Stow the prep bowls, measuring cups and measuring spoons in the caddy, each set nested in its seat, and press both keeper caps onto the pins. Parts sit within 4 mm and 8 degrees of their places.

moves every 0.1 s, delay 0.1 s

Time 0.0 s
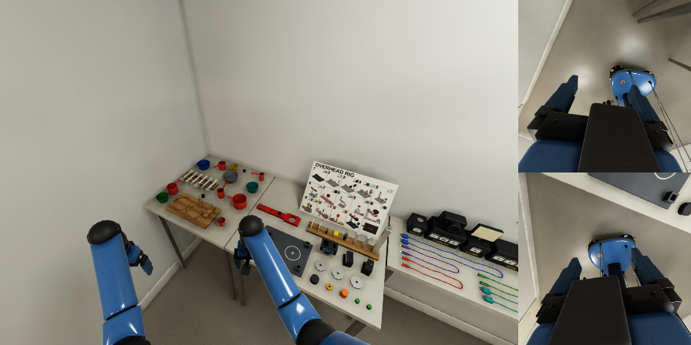C540 R495693348500600500600500502094e535650280 L391688338500600500600500502094e430653273 E499540

hold
E507510
E524533
E541558
E549570
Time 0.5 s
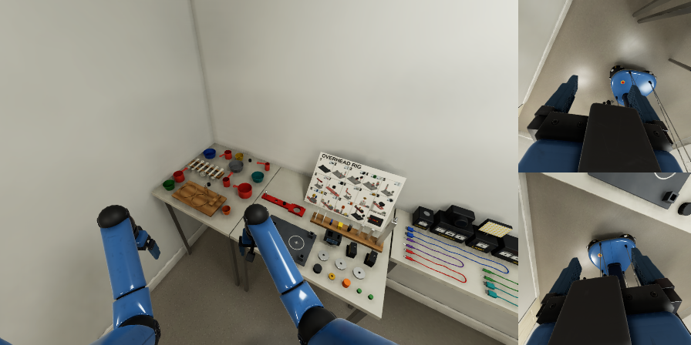C544 R502692349500600500600500496094e537649279 L398687345500600500600500497094e432652277 E502544

E541558
hold
hold
hold
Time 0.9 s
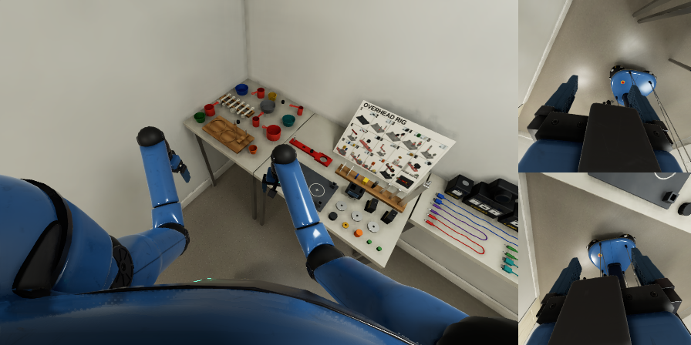C557 R521688350500600500598500480094e544645275 L417683363500600500598500480094e441648291 E512557

hold
hold
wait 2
R502501494 L506500503501500500466
R504502487 L513501506502499500500
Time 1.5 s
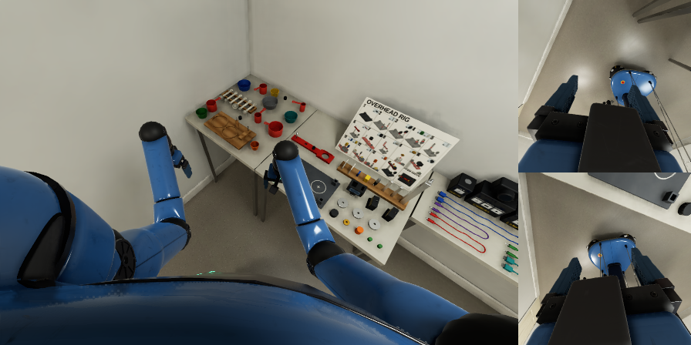C558 R521688350500600500598500479094e545645275 L419683364500600500598500480094e441648291 E512558

R507504477 L524502512503499500500
R510505468 L534502517505499499500
R513506460 L542502522506498499500
R515505455 L546502525507498499500
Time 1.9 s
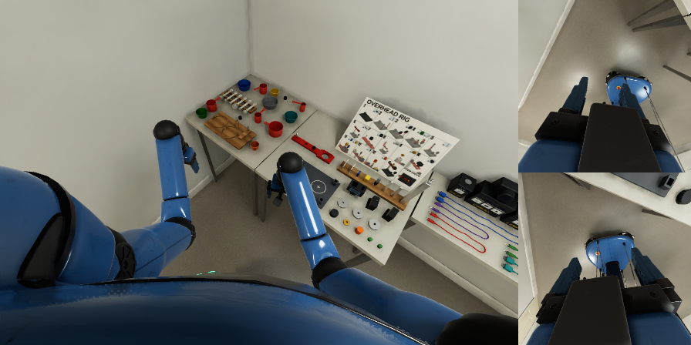C558 R525690338500600501598500479094e548649266 L431684371501600506598500482060e444648292 E512558

R516504454 L549502527507498499500
R516504455 L550503527507497498500
R517505455 L548503527507497498500
R517504455 L544502524507498499500
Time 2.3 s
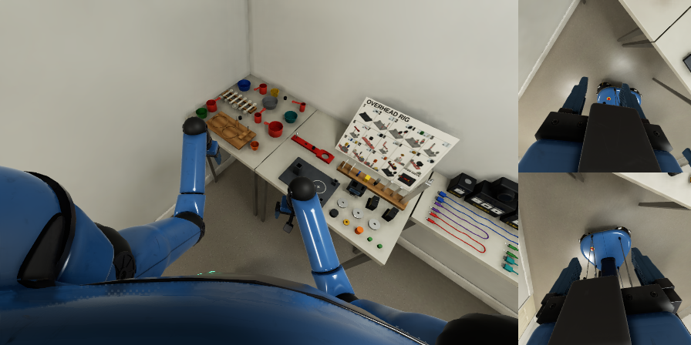C558 R532692318500600501598500480094e554654247 L452686383502599516599500486060e451647295 E512558

R518503453 L539501520507499499500
R519503451 L533501515505499498500
R518502450 L523500510504499499500
R516501450 L514499506
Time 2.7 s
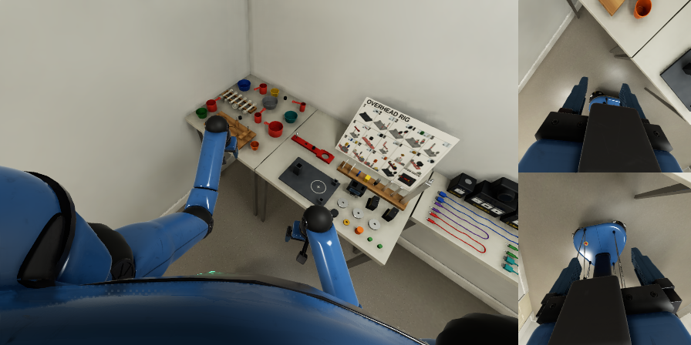C558 R540693297500600501598500479094e560654224 L469686391503597524599500488060e456645299 E512558

R516501452 L506499503501500499500
R517500454 L501499501
R517500453
R516500452
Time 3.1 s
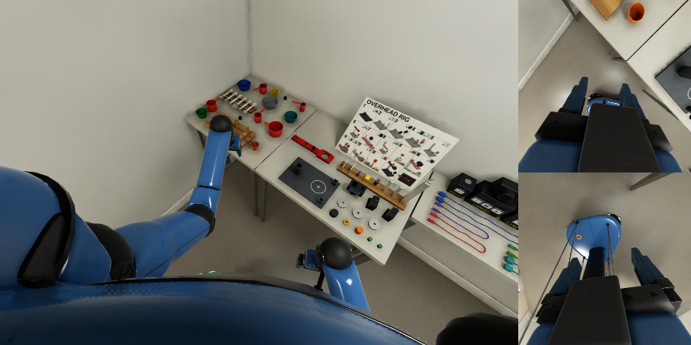C558 R548693275500600501598500480094e565647201 L471686393503597525599500488060e458644300 E512558

R517499452
R518499455
R515499462
R511499468
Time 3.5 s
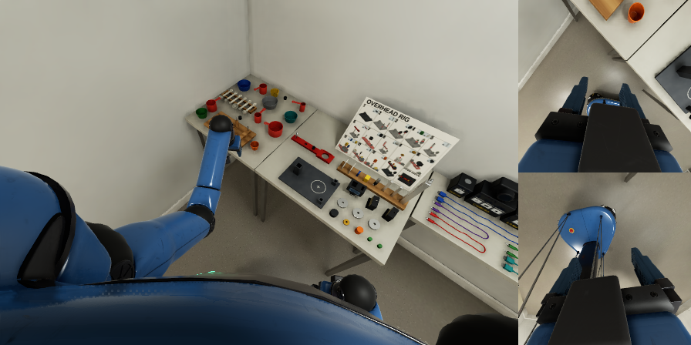C558 R556693255500600500598501479094e562633178 L471686393503597525599500488060e457644300 E512558

R508500479
R506501488
R503500495
hold
